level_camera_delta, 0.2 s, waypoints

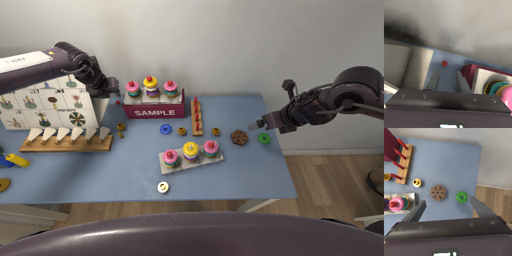R 267 484 340, -11 91 41, 97 0 26, 110. L -359 538 540, -8 90 42, 98 -1 19, 38. Base. Head -2 56. Camera 637, 0 83 55, 100 0 0

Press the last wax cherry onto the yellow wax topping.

R501500500501500500500 L499506501 B500500500
